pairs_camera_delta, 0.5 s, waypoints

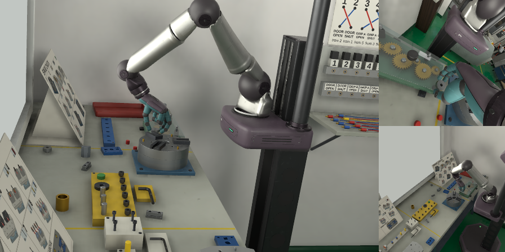R -125 9 1813, -11 95 30, 99 10 6, 29, tips 20 27 124, 25 68 125, 5 73 125, -10 42 58, -22 41 52. Base. Camera 631, 11 -95 -30

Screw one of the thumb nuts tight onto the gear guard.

position x=+0 y=+0 z=+0 rotation rx=+0.0 ry=+0.1 rz=+0.0 grip=+15 thumb thumb_x=-5 thumb_y=-9 thumb_z=+0 index index_x=-1 index_y=+8 index_z=+0 middle middle_x=+1 middle_y=+4 middle_z=+0 ring ring_x=+1 ring_y=-2 ring_z=+7 little little_x=+1 little_y=-2 little_z=+7 | base forward=+0 left=+0 turn_left=+0.0
